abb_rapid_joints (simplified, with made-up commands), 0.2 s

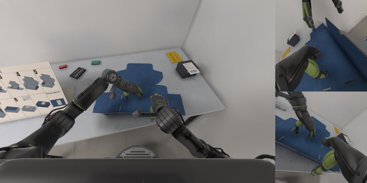R joints 8 19 -48 141 -15 -102 51, 339 -76 909, 12 7 -99, 99 -7 12, 96, tips 15 -12 123, 21 105 124, 4 106 125, -12 106 122, -28 103 103. L joints 37 21 -45 89 66 -76 -46, 446 32 836, 0 0 -100, -4 100 0, 60, tips 14 -9 124, 21 -84 125, 4 -84 125, -12 -85 122, -28 -87 109. Torso joints 460. Base. Head 0 55. Camera 94 1 1418, 57 0 -82, 0 -100 0
T_ROB_R: MoveAbsJ [8.0,18.8,-47.6,140.5,-14.9,-101.9,51.0], v10, fine, tool0;
T_ROB_R: g_MoveTo 96.0;
T_ROB_R: Set_thumb [14.9,-11.9,122.8];
T_ROB_R: Set_index [21.4,105.4,124.2];
T_ROB_R: Set_middle [4.2,106.4,125.4];
T_ROB_R: Set_ring [-12.4,106.5,121.8];
T_ROB_R: Set_little [-27.8,103.1,102.9];
T_ROB_L: MoveAbsJ [36.7,21.3,-44.9,89.3,66.4,-75.8,-46.5], v10, fine, tool0;
T_ROB_L: g_MoveTo 59.6;
T_ROB_L: Set_thumb [14.4,-9.5,124.5];
T_ROB_L: Set_index [20.8,-84.1,125.2];
T_ROB_L: Set_middle [4.1,-84.0,125.2];
T_ROB_L: Set_ring [-12.4,-85.3,121.9];
T_ROB_L: Set_little [-27.6,-86.9,108.9];
Set_torso [459.9];
Set_base [0.0,0.0,0.0];
Set_head [0.0,55.1];

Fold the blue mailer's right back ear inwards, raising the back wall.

T_ROB_R: MoveAbsJ [6.9,19.9,-36.3,142.0,-3.5,-103.7,52.2], v300, fine, tool0;
T_ROB_R: Set_thumb [14.9,-12.1,122.7];
T_ROB_R: Set_index [21.5,105.5,124.2];
T_ROB_R: Set_middle [4.3,106.8,125.1];
T_ROB_R: Set_ring [-12.4,106.3,121.7];
T_ROB_R: Set_little [-28.3,103.6,102.8];
T_ROB_L: MoveAbsJ [36.7,21.3,-44.9,89.4,66.4,-75.8,-46.5], v10, fine, tool0;
T_ROB_L: g_MoveTo 60.0;
T_ROB_L: Set_thumb [14.5,-9.2,124.5];
T_ROB_L: Set_index [20.7,-84.5,125.1];
T_ROB_L: Set_middle [4.2,-84.2,125.0];
T_ROB_L: Set_ring [-12.5,-85.5,121.9];
T_ROB_L: Set_little [-27.5,-87.5,108.9];
Set_base [-0.1,0.0,0.0];
